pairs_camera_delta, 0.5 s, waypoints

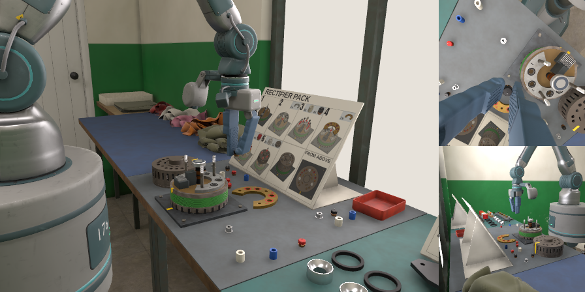R 36 10 831, 0 96 27, -75 -18 64, 13. Camera 399, 0 -96 -27

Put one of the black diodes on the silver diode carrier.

position x=-52 y=+10 z=+22 rotation rx=-0.1 ry=-1.8 rz=-0.3 grip=-5
